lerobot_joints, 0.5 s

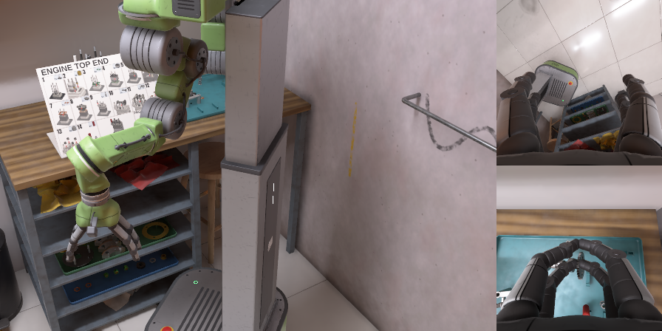R joints 78 0 66 33 51 -86 73, 308 -749 934, 50 -34 -80, -59 -80 -4, 0, tips 18 -4 145, 18 5 145, -18 5 145, -18 -8 146. L joints 87 -64 96 74 129 135 -116, 96 468 925, 0 0 -100, 93 37 0, 126, tips 18 74 147, 18 -74 147, -18 -74 147, -18 74 147. Torso joints 735. Base. Camera -506 1272 1782, 26 -80 -54, -95 -32 2
{"right_j1.pos": 77.8, "right_j2.pos": 0.3, "right_j3.pos": 66.5, "right_j4.pos": 32.8, "right_j5.pos": 51.2, "right_j6.pos": -86.5, "right_j7.pos": 72.8, "right_grip.pos": 0, "right_thumb_x.pos": 18.4, "right_thumb_y.pos": -4.3, "right_thumb_z.pos": 145.1, "right_index_x.pos": 18.4, "right_index_y.pos": 4.8, "right_index_z.pos": 145.4, "right_middle_x.pos": -18.4, "right_middle_y.pos": 5.4, "right_middle_z.pos": 144.9, "right_ring_x.pos": -18.4, "right_ring_y.pos": -7.8, "right_ring_z.pos": 146.4, "left_j1.pos": 87.0, "left_j2.pos": -63.8, "left_j3.pos": 96.0, "left_j4.pos": 74.3, "left_j5.pos": 129.5, "left_j6.pos": 135.4, "left_j7.pos": -115.8, "left_grip.pos": 100, "left_thumb_x.pos": 18.4, "left_thumb_y.pos": 74.0, "left_thumb_z.pos": 146.6, "left_index_x.pos": 18.4, "left_index_y.pos": -74.1, "left_index_z.pos": 146.5, "left_middle_x.pos": -18.4, "left_middle_y.pos": -74.1, "left_middle_z.pos": 146.5, "left_ring_x.pos": -18.4, "left_ring_y.pos": 74.1, "left_ring_z.pos": 146.5, "t1.pos": 734.8, "forward.pos": 0.0, "left.pos": 0.0, "turn_left.pos": 0.0}

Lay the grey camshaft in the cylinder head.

{"right_j1.pos": 63.5, "right_j2.pos": -7.4, "right_j3.pos": 77.7, "right_j4.pos": 35.2, "right_j5.pos": 47.7, "right_j6.pos": -90.6, "right_j7.pos": 90.7, "right_grip.pos": 0, "right_thumb_x.pos": 18.4, "right_thumb_y.pos": 21.1, "right_thumb_z.pos": 127.7, "right_index_x.pos": 18.4, "right_index_y.pos": -31.2, "right_index_z.pos": 118.4, "right_middle_x.pos": -18.4, "right_middle_y.pos": -30.4, "right_middle_z.pos": 118.9, "right_ring_x.pos": -18.4, "right_ring_y.pos": 31.6, "right_ring_z.pos": 117.2, "left_j1.pos": 87.0, "left_j2.pos": -63.8, "left_j3.pos": 96.0, "left_j4.pos": 74.3, "left_j5.pos": 129.5, "left_j6.pos": 135.5, "left_j7.pos": -115.8, "left_grip.pos": 100, "left_thumb_x.pos": 18.4, "left_thumb_y.pos": 74.0, "left_thumb_z.pos": 146.6, "left_index_x.pos": 18.4, "left_index_y.pos": -74.1, "left_index_z.pos": 146.5, "left_middle_x.pos": -18.4, "left_middle_y.pos": -74.1, "left_middle_z.pos": 146.5, "left_ring_x.pos": -18.4, "left_ring_y.pos": 74.1, "left_ring_z.pos": 146.5, "t1.pos": 734.9, "forward.pos": 0.0, "left.pos": -0.1, "turn_left.pos": 0.0}
